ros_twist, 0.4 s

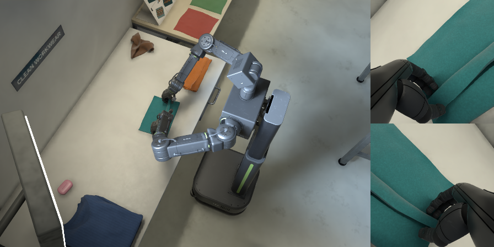R 503 -85 830, -27 -3 -96, 96 11 -27, 26, tips 13 21 105, 18 60 106, 3 60 106, -11 58 103, -25 62 94. L 473 125 829, -27 -3 -96, -96 -11 27, 25, tips 12 -22 104, 18 -60 106, 3 -59 105, -12 -60 103, -25 -61 93. Base. Camera 10 974 2641, 16 -46 -87, -92 -39 3

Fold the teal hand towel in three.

right_twist: {linear: {x: 0.006, y: 0.000, z: -0.001}, angular: {x: 0.02, y: -0.22, z: -0.03}}
right_gripper: {position: 0.046}
right_thumb: {thumb_x: 0.000, thumb_y: -0.001, thumb_z: 0.000}
right_index: {index_x: -0.001, index_y: 0.003, index_z: 0.001}
right_middle: {middle_x: -0.001, middle_y: 0.004, middle_z: 0.001}
right_ring: {ring_x: 0.003, ring_y: 0.007, ring_z: -0.001}
right_little: {little_x: 0.000, little_y: 0.000, little_z: 0.000}
left_twist: {linear: {x: 0.007, y: 0.002, z: 0.001}, angular: {x: 0.03, y: -0.22, z: -0.04}}
left_gripper: {position: 0.045}
left_thumb: {thumb_x: 0.000, thumb_y: 0.001, thumb_z: 0.000}
left_index: {index_x: 0.000, index_y: 0.000, index_z: 0.000}
left_middle: {middle_x: 0.000, middle_y: -0.006, middle_z: -0.001}
left_ring: {ring_x: 0.001, ring_y: -0.009, ring_z: 0.000}
left_little: {little_x: 0.001, little_y: -0.006, little_z: 0.000}
cmd_vel: {linear: {x: 0.000, y: 0.000}, angular: {z: 0.000}}
